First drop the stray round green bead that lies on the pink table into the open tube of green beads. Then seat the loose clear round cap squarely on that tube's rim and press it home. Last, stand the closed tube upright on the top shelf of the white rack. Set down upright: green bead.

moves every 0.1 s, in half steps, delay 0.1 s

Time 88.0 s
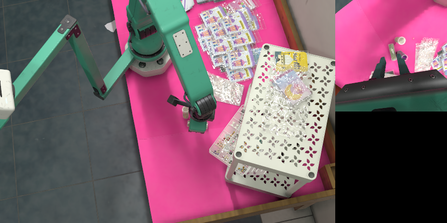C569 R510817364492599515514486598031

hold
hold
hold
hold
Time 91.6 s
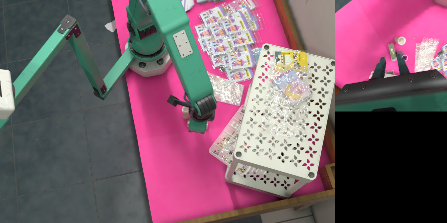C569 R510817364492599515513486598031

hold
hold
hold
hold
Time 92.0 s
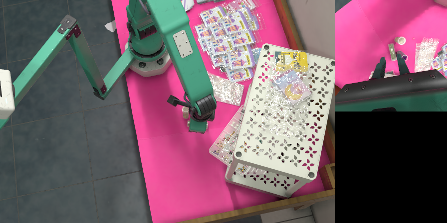C569 R510817364492599515513486598031

hold
hold
hold
hold
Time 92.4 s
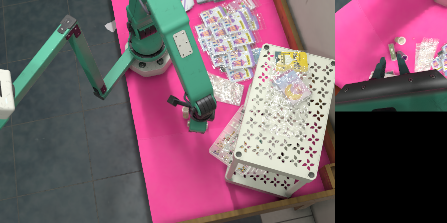C569 R510817364492599515513486598031

hold
hold
hold
hold
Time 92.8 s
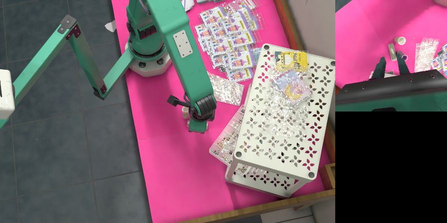C569 R510817364492599515513486598031

hold
hold
hold
hold
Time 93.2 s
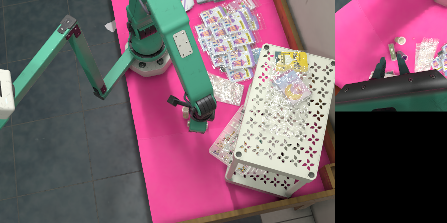C569 R510817364492599515513486598031

hold
hold
hold
hold
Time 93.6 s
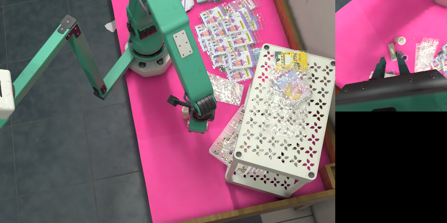C569 R510817364492599515513486598031

hold
hold
hold
hold
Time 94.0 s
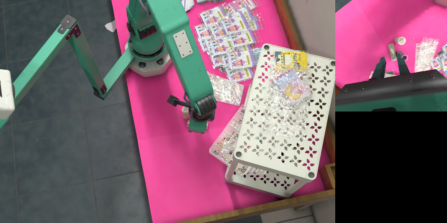C569 R510817364492599515513486598031

hold
R499516504500500500503
R497534508500502500500
R495550511502502501497
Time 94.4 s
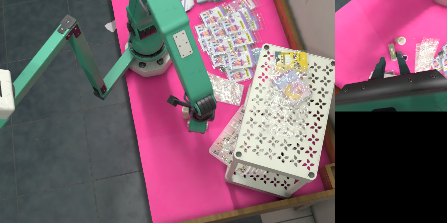C569 R510818364492599515513486598034

R495558511
R495560511500500500500
R495562511
R495562511
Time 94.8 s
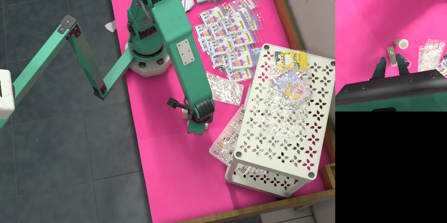C569 R509827366491598516514486598029

R494558508
R494550508
R497538505
hold
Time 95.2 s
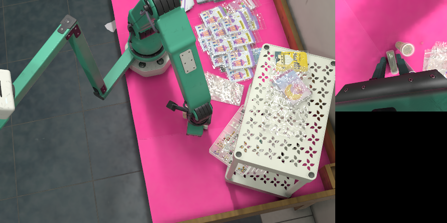C569 R508836367492598515514486598029

R499512502
hold
R500502500500500500494
hold
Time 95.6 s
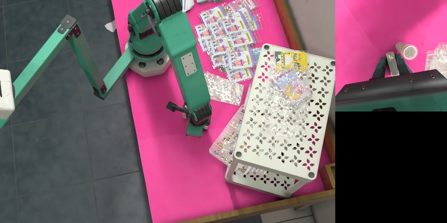C569 R508838368492598515514486598029

hold
R500500500500500500494
hold
R500500500500500500494
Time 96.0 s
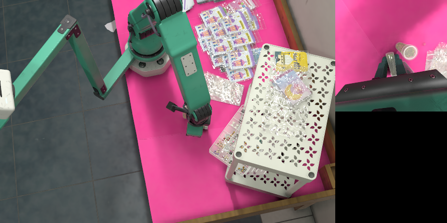C569 R508838368492598515514486598021

hold
hold
hold
hold
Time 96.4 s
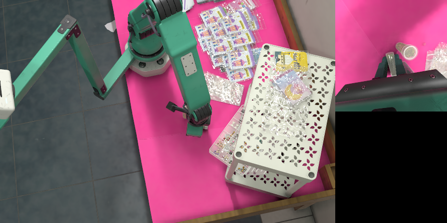C569 R508838368492598515514486598020

hold
hold
hold
hold
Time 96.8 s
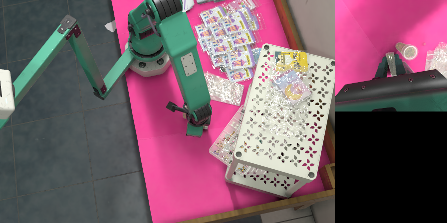C569 R508838368492598515514486598020

hold
hold
hold
hold
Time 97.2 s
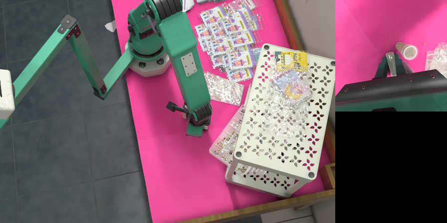C569 R508838368492598515514486598020

hold
hold
hold
hold
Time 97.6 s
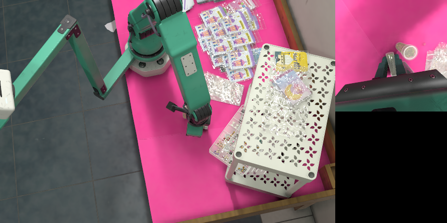C569 R508838368492598515514486598020

hold
hold
hold
hold
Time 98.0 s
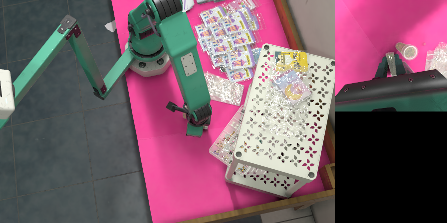C569 R508838368492598515514486598020

hold
hold
hold
hold
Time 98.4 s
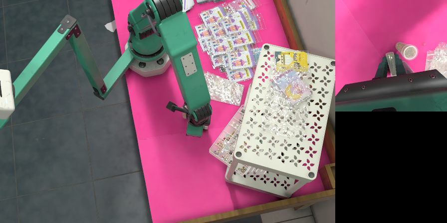C569 R508838368492598515514486598020

hold
hold
hold
hold
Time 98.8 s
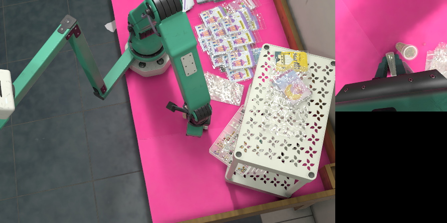C569 R508838368492598515514486598020

hold
hold
hold
hold
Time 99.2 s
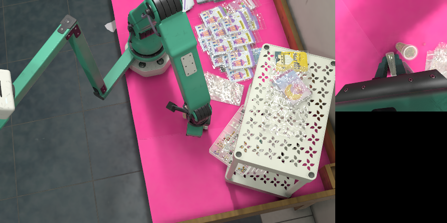C569 R508838368492598515514486598020

hold
hold
hold
hold
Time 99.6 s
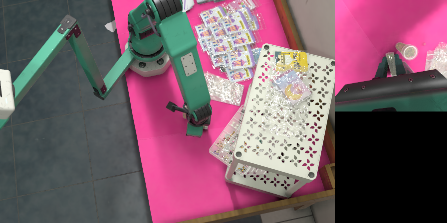C569 R508838368492598515514486598020

hold
hold
hold
hold
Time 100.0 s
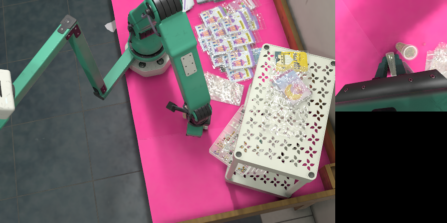C569 R508838368492598515514486598020

hold
hold
hold
hold
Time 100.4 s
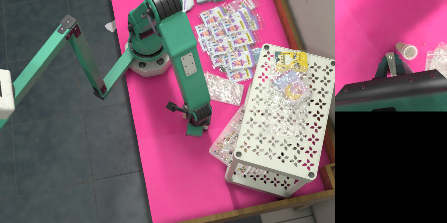C569 R508838368492598515514486598020

hold
hold
hold
hold
